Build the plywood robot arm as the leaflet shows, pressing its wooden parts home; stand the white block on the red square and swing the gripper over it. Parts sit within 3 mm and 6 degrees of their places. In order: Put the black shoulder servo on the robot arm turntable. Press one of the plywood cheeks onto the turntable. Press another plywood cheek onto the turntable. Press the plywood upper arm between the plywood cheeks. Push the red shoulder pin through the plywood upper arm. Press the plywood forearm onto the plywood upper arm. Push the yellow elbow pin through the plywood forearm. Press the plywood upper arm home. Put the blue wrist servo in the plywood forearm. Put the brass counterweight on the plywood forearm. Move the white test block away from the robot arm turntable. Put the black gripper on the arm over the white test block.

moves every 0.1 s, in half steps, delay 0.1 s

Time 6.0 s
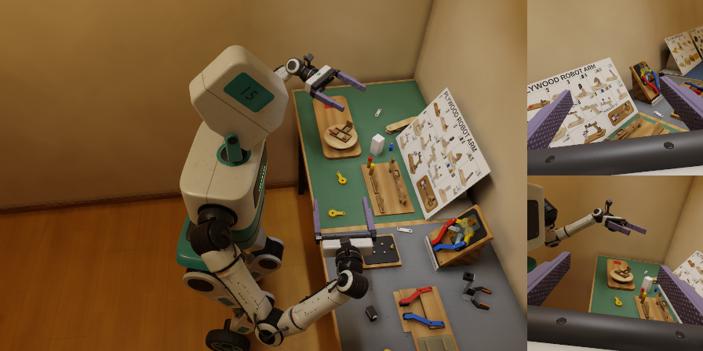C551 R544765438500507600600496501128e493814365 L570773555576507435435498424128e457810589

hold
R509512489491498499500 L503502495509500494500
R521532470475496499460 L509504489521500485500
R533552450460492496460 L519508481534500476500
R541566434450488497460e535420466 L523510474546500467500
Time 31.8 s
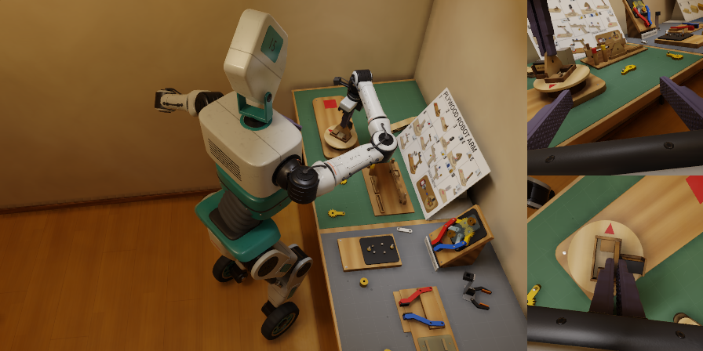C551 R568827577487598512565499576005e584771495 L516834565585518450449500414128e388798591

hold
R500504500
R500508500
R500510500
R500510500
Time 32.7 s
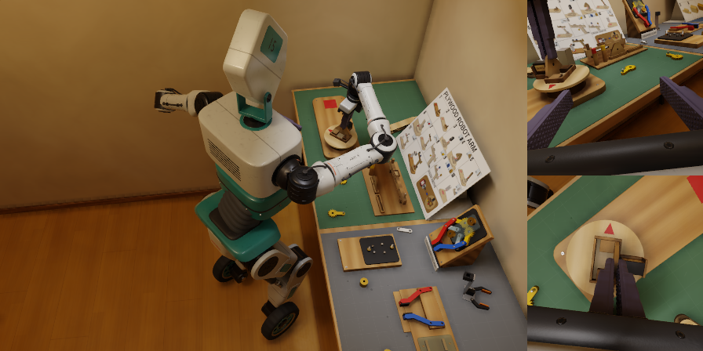C551 R568829577487598513565499576005e584772495 L515833565585518450449500414128e388798591

R498532499
R498530499
R498520499
R498510499499500502500
R498502499
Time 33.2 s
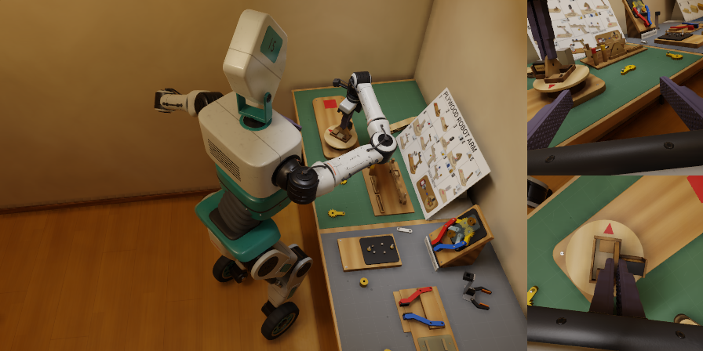C551 R568829577487598513565498576005e584772495 L515834565585518450449500414128e388798591

R498496499
R498494499
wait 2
R498494499500500500511
hold
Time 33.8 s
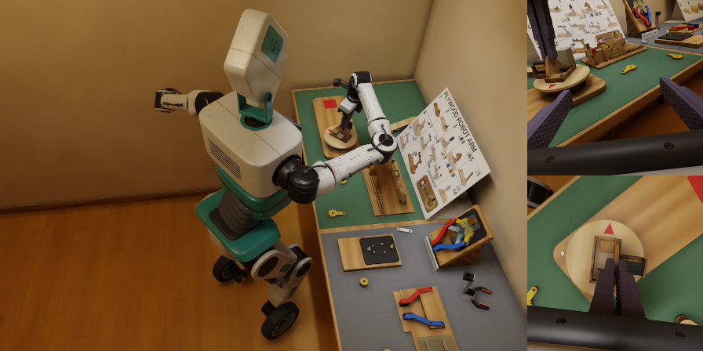C551 R568829577487598513565499576005e584772495 L516834565585518450449500414128e388798592

hold
hold
hold
hold
R503492499
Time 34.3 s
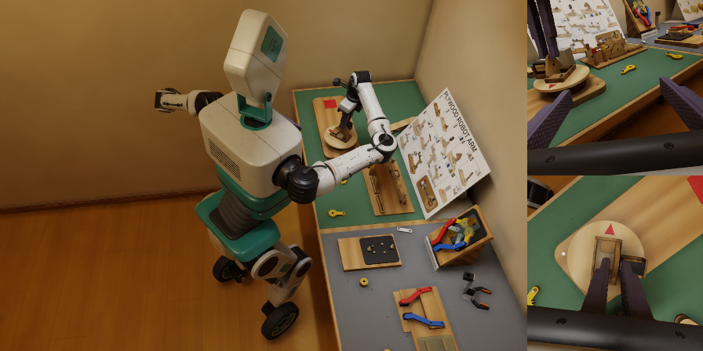C551 R567828577487598513565499576016e584772495 L516833565585518450449500414128e388798591

R505476496
R510458487500502500500
R518446478502504501500
R531456458504512500500
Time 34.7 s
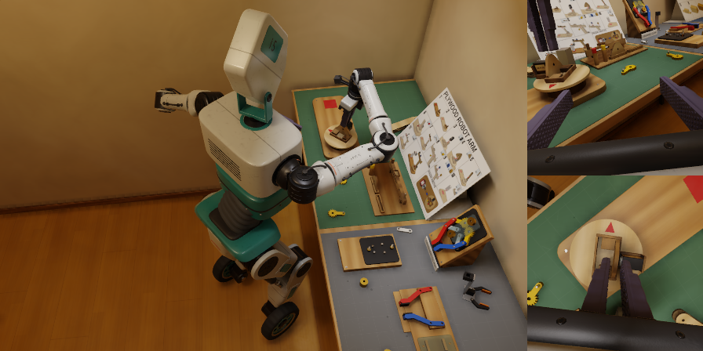C551 R569823576487598513566499575016e585770494 L516834565585518450449500414128e388798591

R543486430506522501500
R549508413506526501508
R547516409506528501500
R543516407504530500500
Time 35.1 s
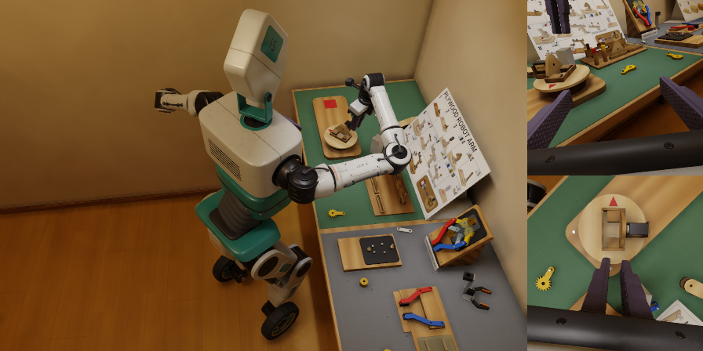C551 R577818562489598519576496565016e592769476 L516834565585518450449500414128e388798591

R541512403502532501500
R535508402501532503500
R532506400501534503500
R528508397498536503500
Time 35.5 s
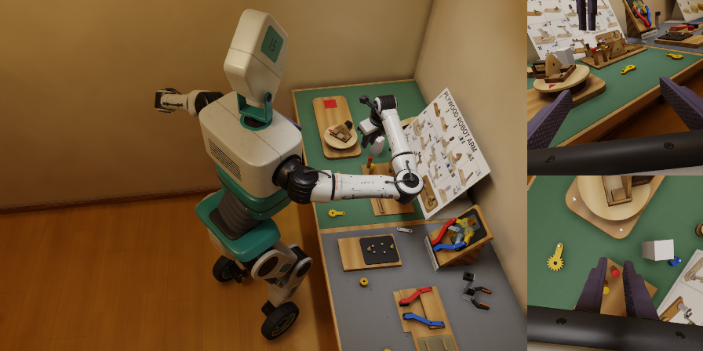C551 R586821541494597525589494545024e596772451 L516834565585518450449500414128e388798591

R522512396494538506500
R517520407491536506500
R511532429492530505500
R506534457495520504500
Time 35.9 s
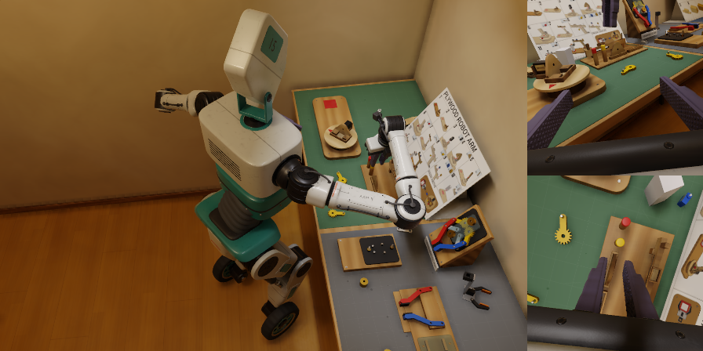C551 R592824519498597523598498518024e592772429 L516834565585518450449500414128e388798591

R504528482496510502500
R502518497
R499508502
hold
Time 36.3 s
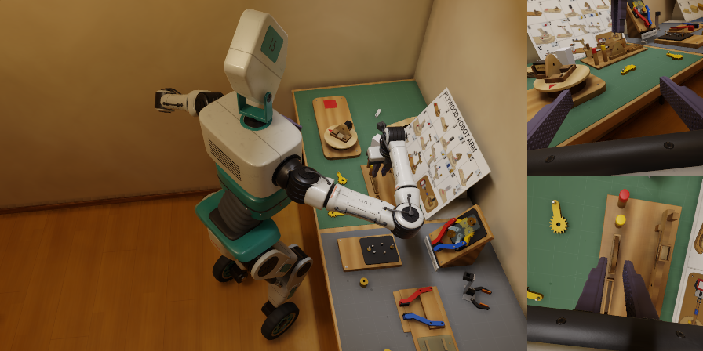C551 R593830513498598521600500508024e590773424 L516834565585518450449500414128e388798591

hold
hold
R501520506
R501542510
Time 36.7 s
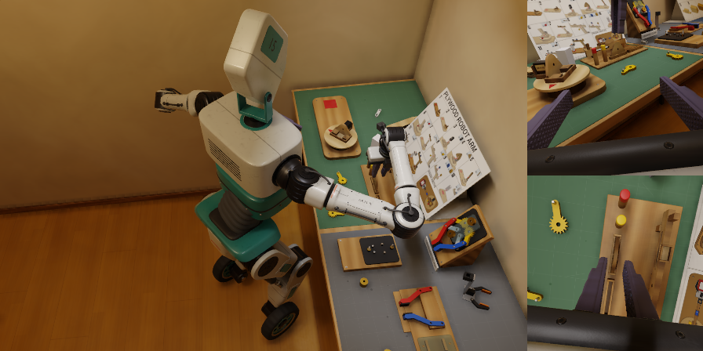C551 R593830513499598521600500508024e590773425 L516834565585518450449500414128e388798591

R499548509
R499544509
R499532506
R500520504
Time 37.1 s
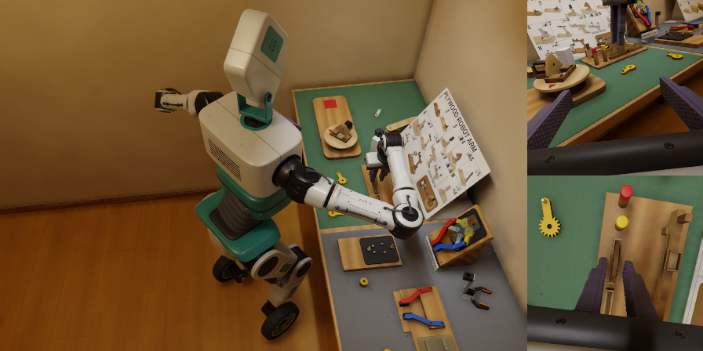C551 R592840515498598521600500509024e590777426 L516834565585518450449500414128e388798591

hold
hold
R500500500
R500500500500500500476
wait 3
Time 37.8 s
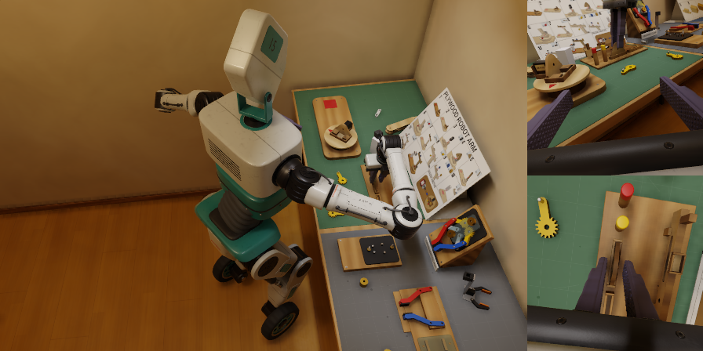C551 R592842516498598521600500508024e590778427 L516834565585518450449500414128e388798591

hold
hold
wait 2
R500494500
R500486500
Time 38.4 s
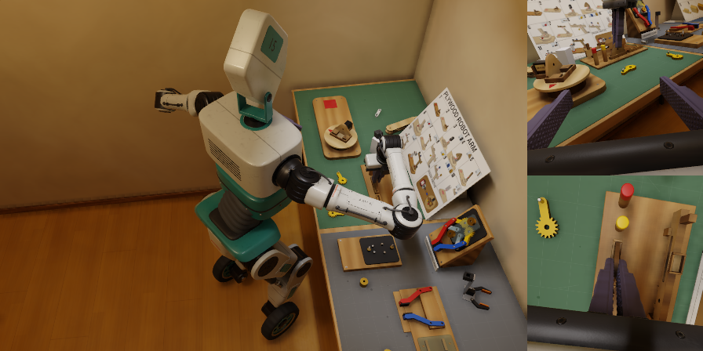C551 R592842516498598521600500509005e590778427 L516834565585518450449500414128e388798591

R500476500
R500468500
R500466500
R500474500
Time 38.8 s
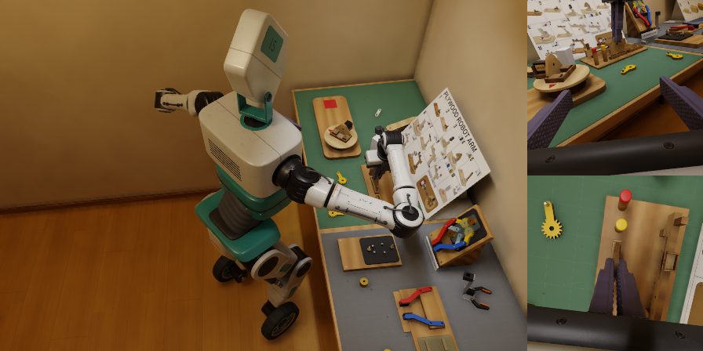C551 R592836516498598521600500508005e590776427 L516834565585518450449500414128e388798591

R500486500
hold
hold
hold
R482480496499496502500
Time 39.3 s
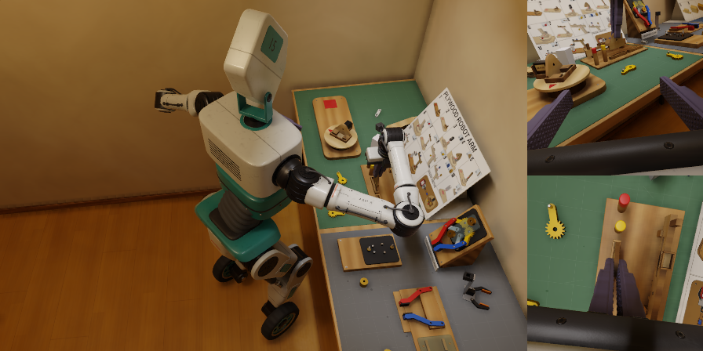C551 R592833516498598521600500509005e591775427 L516834565585518450449500414128e388798591

R455462489500490504500
R423464476497482508500e497482486
R395478468495472511500e497484486
R387482484497460512500
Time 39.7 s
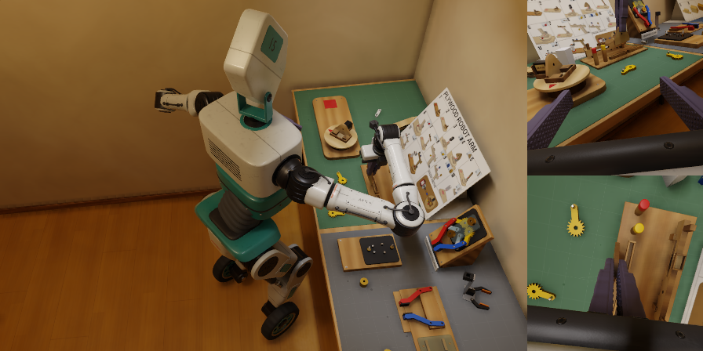C551 R583828513494598520599503516005e590773425 L516834565585518450449500414128e388798591

R398480512497450512500
R435476559497450508500
R472474598500456504500
R496478617503464499500
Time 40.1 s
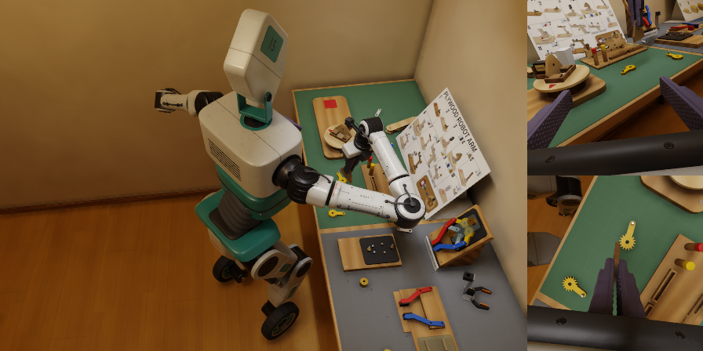C551 R563823516482597514587510548005e594773436 L516833565585518450449500414128e388798591

R502482621507472497500
R507486622508480495500
R510492624509484494500
R510500624510484492500
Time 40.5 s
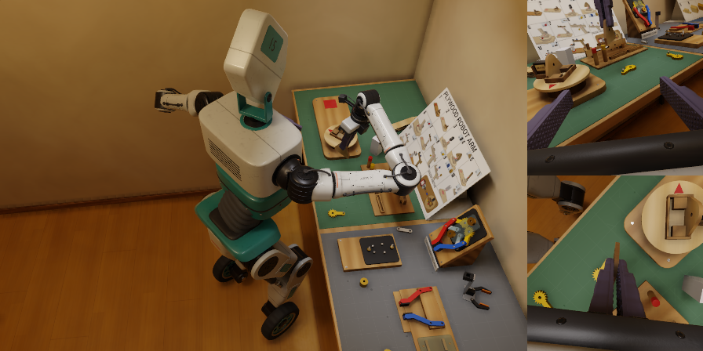C551 R562819542479597511574508567005e595772465 L516834565585518450449500414128e388798591

R506508619510486492500
R503520594509490494500
R502532565507494497500
R502534534504498498500
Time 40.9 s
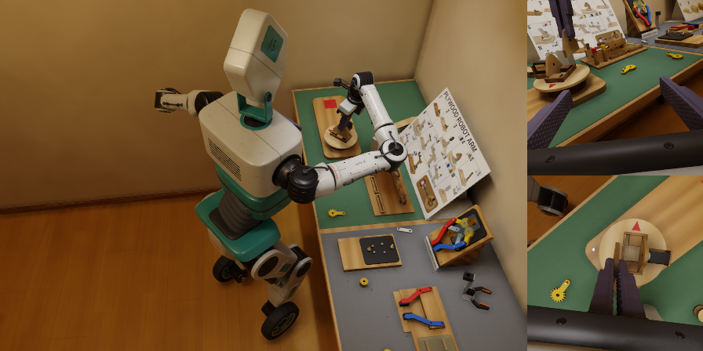C551 R563820567482597513566502575005e589771486 L516834565585518450449500414128e388798591

R502530513
R502520501
R503512499
hold
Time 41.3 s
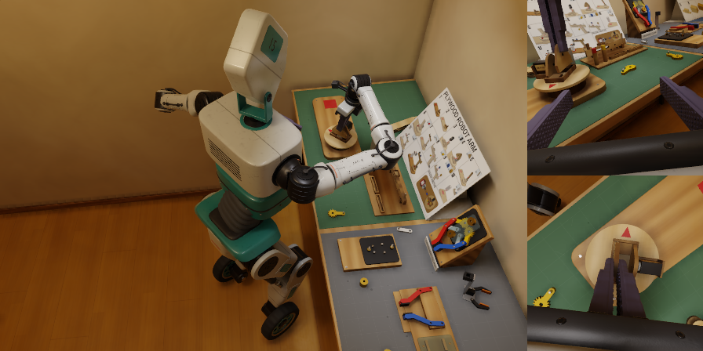C551 R563826571483597515565500576005e587774488 L516834565585518450449500414128e388798591

R500502500
hold
hold
R497502501500498500500
R497502501498498499500
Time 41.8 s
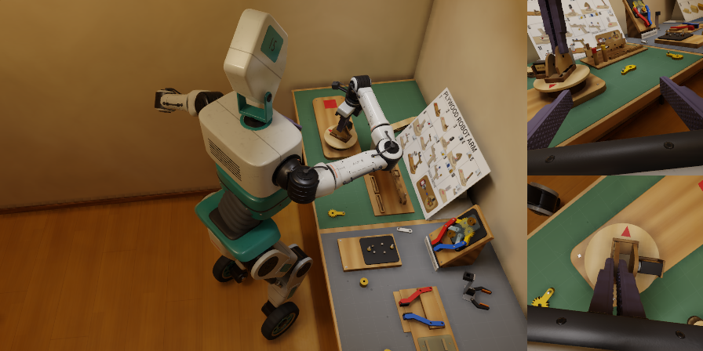C551 R563827571483597515565500576005e587774488 L516834565585518450449500414128e388798591

R499504502
R500504500499500497500
R500504500
R500504500
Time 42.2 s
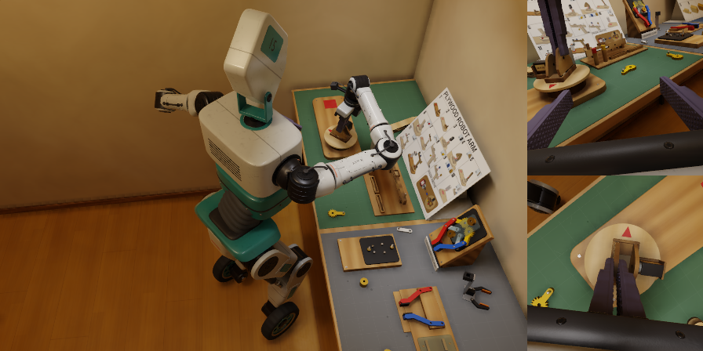C551 R563828571484598514565500576005e587774489 L516834565585518450449500414128e388798591

R500506500
R500508500
hold
hold
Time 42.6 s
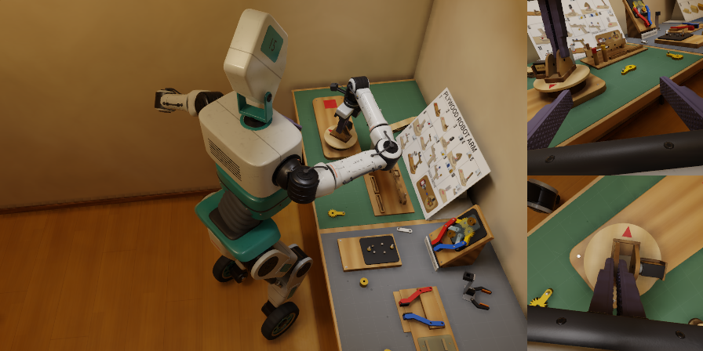C551 R563829571484598514565500576005e587774489 L516834565585518450449500414128e388798591

hold
R500504500
R500508500
R500512500
R500512500
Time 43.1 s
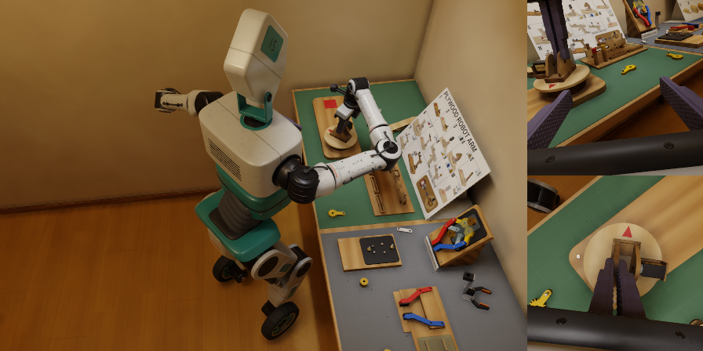C551 R563830571484598514565500576005e587775489 L516834565585518450449500414128e388798591

R500514500
R500520500498500499500
R500526500
R499532502
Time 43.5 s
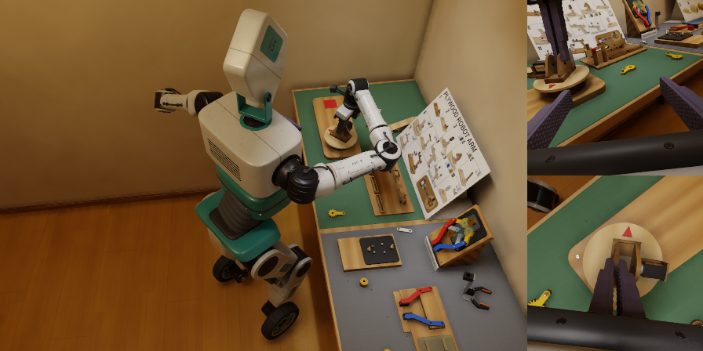C551 R563831572485598514565499576005e587775489 L515833565585518450449500414128e388798591

R500532500498500499500
hold
R500520500
R500510500
